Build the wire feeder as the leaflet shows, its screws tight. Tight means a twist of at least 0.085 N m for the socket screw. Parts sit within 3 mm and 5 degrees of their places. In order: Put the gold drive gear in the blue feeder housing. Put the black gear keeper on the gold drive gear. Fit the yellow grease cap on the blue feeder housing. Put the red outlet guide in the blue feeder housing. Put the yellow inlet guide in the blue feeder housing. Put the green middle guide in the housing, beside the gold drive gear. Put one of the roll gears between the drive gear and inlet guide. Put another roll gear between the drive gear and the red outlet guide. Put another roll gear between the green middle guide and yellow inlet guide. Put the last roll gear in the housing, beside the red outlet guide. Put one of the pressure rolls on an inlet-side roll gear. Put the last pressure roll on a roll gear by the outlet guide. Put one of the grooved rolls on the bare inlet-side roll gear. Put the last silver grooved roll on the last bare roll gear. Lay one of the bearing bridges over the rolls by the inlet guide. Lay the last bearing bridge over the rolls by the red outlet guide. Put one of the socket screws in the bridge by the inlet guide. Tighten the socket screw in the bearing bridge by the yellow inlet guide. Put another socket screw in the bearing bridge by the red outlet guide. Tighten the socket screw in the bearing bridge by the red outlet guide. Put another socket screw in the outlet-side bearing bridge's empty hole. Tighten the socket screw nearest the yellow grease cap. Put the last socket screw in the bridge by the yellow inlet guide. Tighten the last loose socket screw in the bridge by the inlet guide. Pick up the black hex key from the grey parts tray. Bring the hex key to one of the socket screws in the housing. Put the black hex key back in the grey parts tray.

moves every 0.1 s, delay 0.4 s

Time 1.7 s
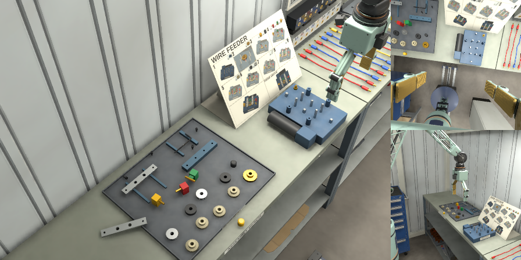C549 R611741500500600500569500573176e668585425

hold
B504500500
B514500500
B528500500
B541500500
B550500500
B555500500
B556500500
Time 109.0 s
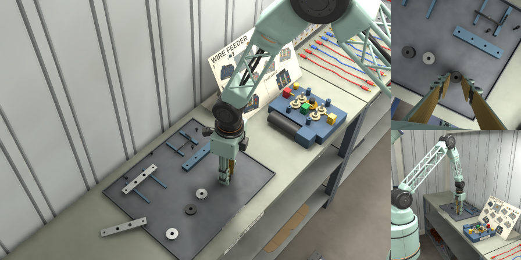C549 R520822474500600500540500592038e563629455

R545485531500494500500
R549487534500493499500
R550489534500493498500
R550489534500493498500
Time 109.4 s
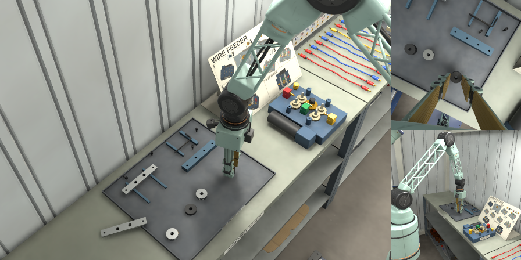C549 R525813478499600500537500593038e569623455

R550488534501494498500
R550488535501493497500
R550489534501493497500
R550489535501493498500
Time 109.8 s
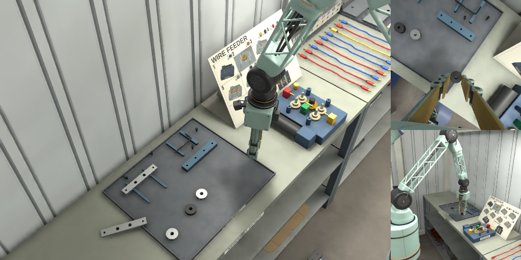C549 R546808494498600499527501596038e584615466

R550488535501493498500
R550489535501493498500
R550489534501494498500
R550488534501494497500
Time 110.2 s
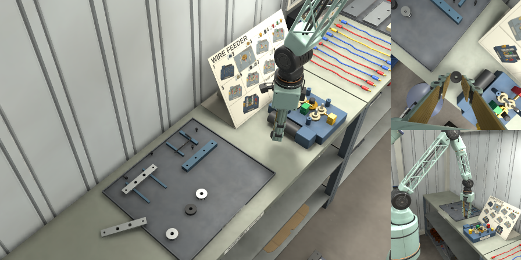C549 R565803507498600499518501598038e600610476

R547489532501494497500
R541493529501494498500
R530501520501496498500
R517509512502498498500
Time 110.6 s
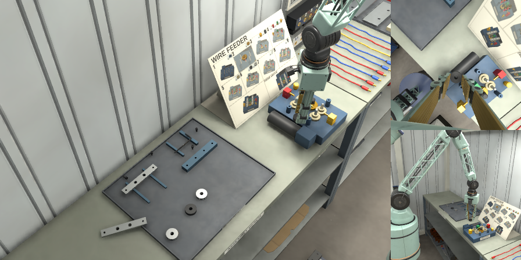C549 R590797525498600499507501600038e617606485

R506511506
R501507502501499498500
R499503500
hold
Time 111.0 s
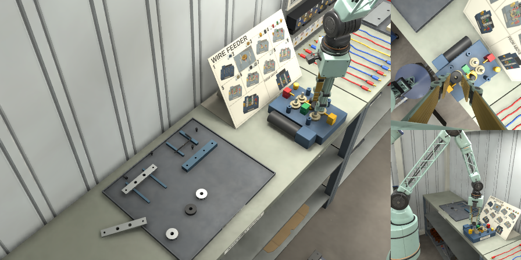C549 R605796535498600499499501600038e630604491

hold
R500503500
R500505500
R500506501
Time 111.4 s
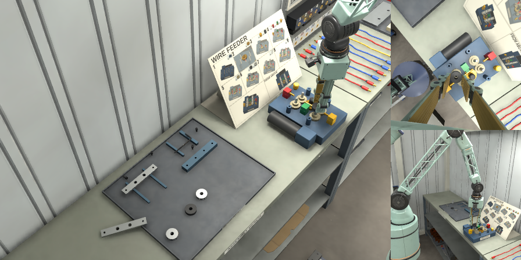C549 R606799536500600500498500600038e629607493

R500506500
R500510500
R500512500
R500510500
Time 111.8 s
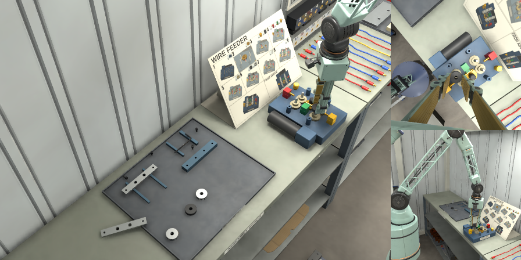C549 R606800536500600500498500600038e629607494

R500506500
hold
hold
hold
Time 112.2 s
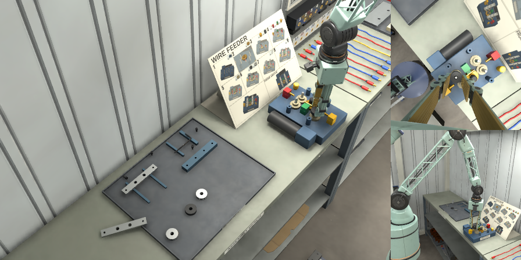C549 R606805536500600500498500600038e627610497

R500500500
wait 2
R501500499
hold
R500500500
hold
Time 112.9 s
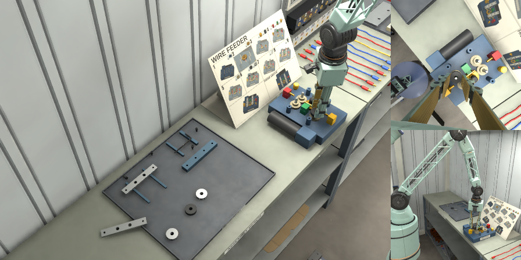C549 R606806536500600500498500600038e627611498

R500500500500500500510
R500500500500501500504
hold
R500500500500500500500
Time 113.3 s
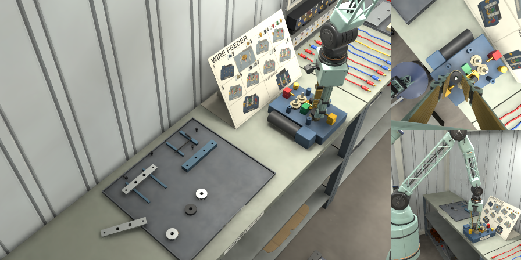C549 R606806536500600500498500600038e627611498

hold
hold
hold
hold
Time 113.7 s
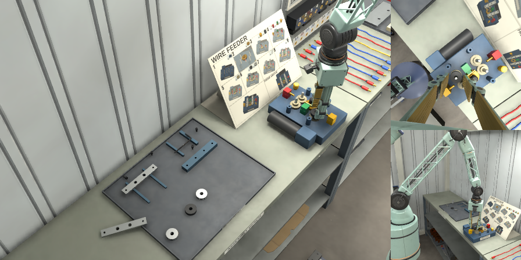C549 R606806536500600500499500600043e627612498

R500489500
R497480497500500500509
R484480488500502500500
R470488478500504500500
R459496469500504499500
R455502465499505500500
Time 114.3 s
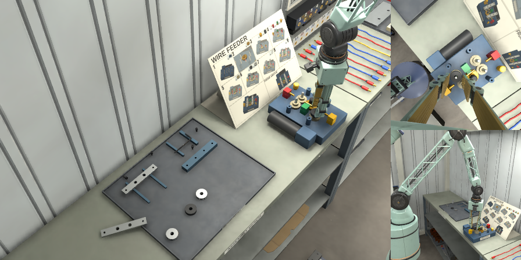C549 R606803536500600500499500600042e627610497

R453506465499506501500
R453506465499506501500
R453505465499505501500
R453505465499505501500
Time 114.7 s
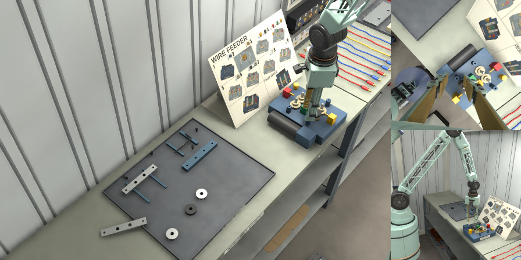C549 R593798525501600501504499600051e621606487

R453505464499506502500
R453505464498505502500
R453505465498505502500
R453505465498506502500
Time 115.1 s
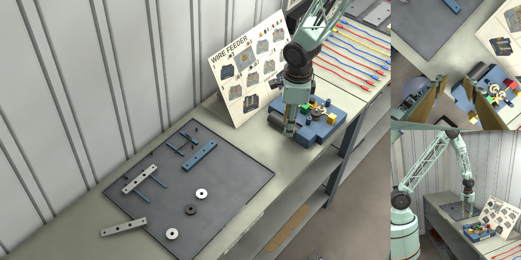C549 R572801510502600501513498599051e605607477

R453506464499506502500
R453505465499505502500
R453505464498505502500
R452506465498506503500
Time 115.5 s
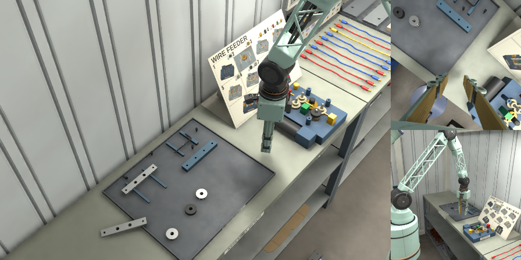C549 R552803494502600501522498598051e591610466

R452506465499506502500
R453505465499505502500
R452505465498505502500
R453505465498506502500
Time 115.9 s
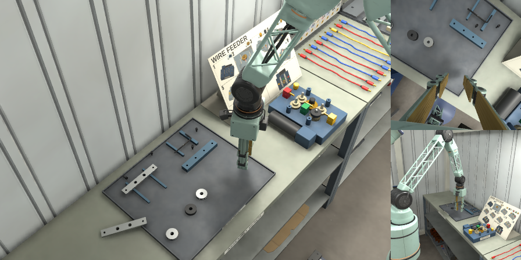C549 R535805480502600501529498596051e579614454

R453505465499506502500
R453506465499505503500
R457505468499505503500
R464507474499504502500
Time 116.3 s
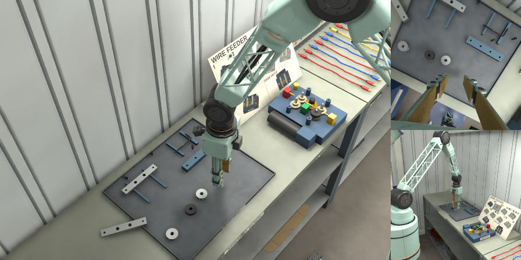C549 R511807462502600501539498592051e567620443

R476511483499503502500
R488516491
R495513497
R499508500
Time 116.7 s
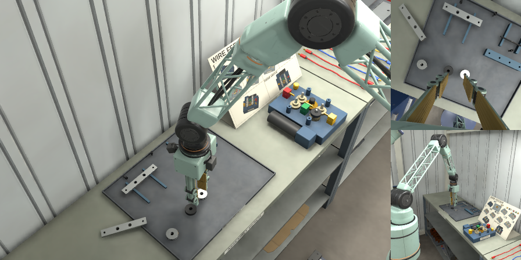C549 R493809447501600501546498589051e557626432

hold
hold
R500500500
hold
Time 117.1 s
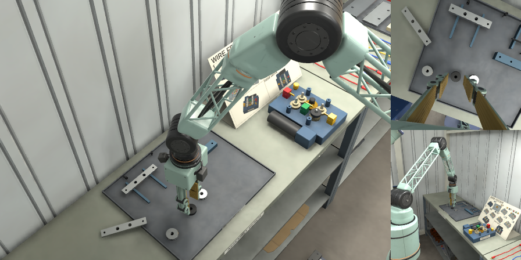C549 R488815443501600501548499588051e552632429

R499501500
R499507500
R499514501499500500500
R499514501
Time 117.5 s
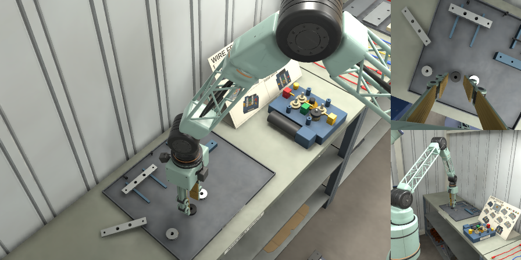C549 R488815443500600500548500588051e552632429

R499510500
R500506499
R500504500
hold
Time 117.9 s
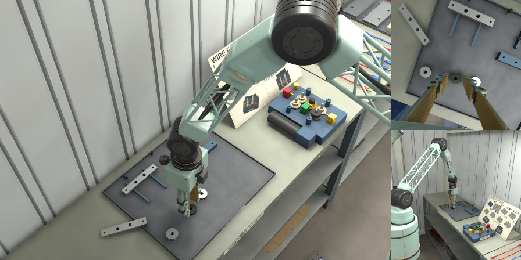C549 R488819444500600500548500588051e550635430

R500500500
hold
R500500500500500500460
R500500500500500500460
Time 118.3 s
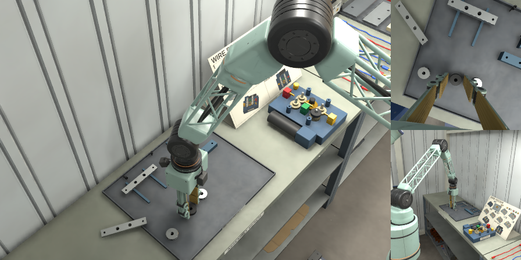C549 R487822444500600499548501588051e548637431

R500500500500500500460
R500500500500500500460
R500500500500500500461
hold
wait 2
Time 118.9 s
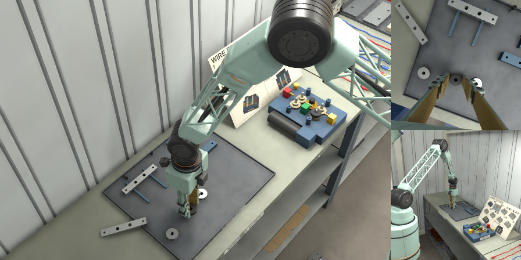C549 R488822444500600499548501588039e549637431

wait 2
R500490500
R503480503
R515477514500504500500
R526483527500508500500
R535487536499510499500
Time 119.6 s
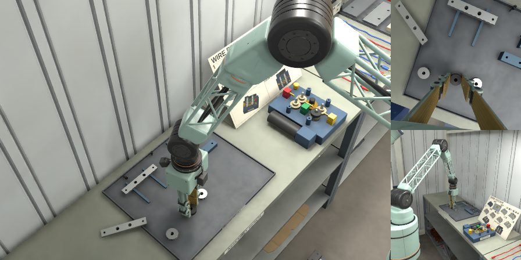C549 R488822444500600499548501588038e549637431

R538490540500511499500
R539492542500512498500
R540492541500512498500
R540492541501511498500
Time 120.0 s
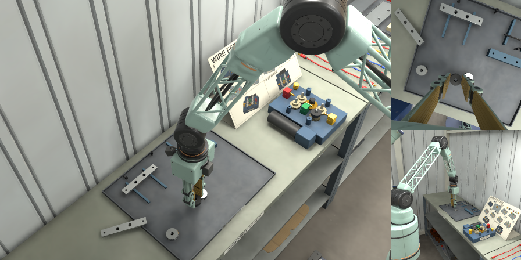C549 R493814450499600500553501585038e555629434

R540493541501511498500
R539492541501512498500
R540493541501512498500
R539493541501511498500
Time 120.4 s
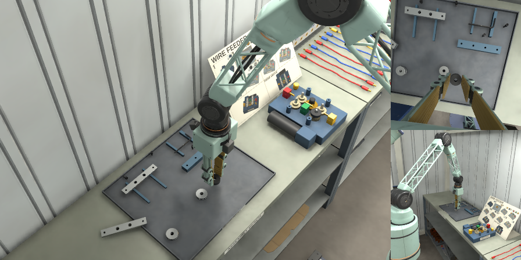C549 R510810468498600499567502574038e566623447

R539492542501511498500
R539492542501512498500
R540493541501512499500
R540493541501511499500
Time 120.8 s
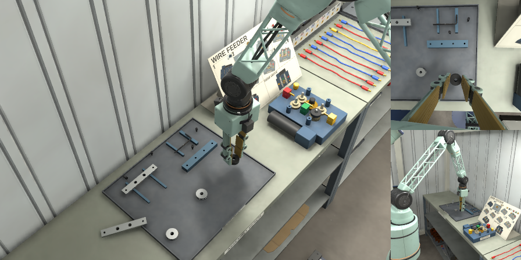C549 R527806486498600499579502561038e577618459

R540491542501511498500
R539492542501512498500
R539493542501512498500
R540493542502512498500
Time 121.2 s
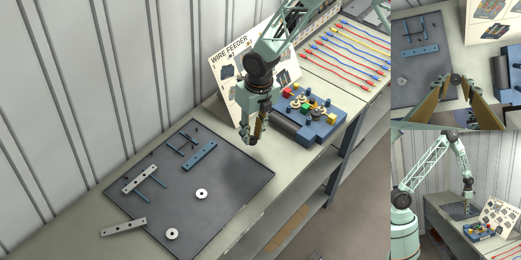C549 R544803505498600499589502546038e589614471

R540492541502512498500
R540492541501511498500
R539492541501511498500
R536493539501511499500
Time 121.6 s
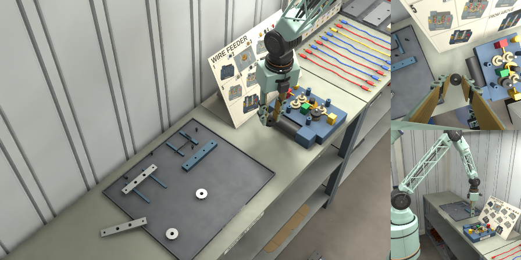C549 R559800521498600498595502532038e603612482

R532495533501510499500
R522504524502506498500
R512511514502503498500
R504512506
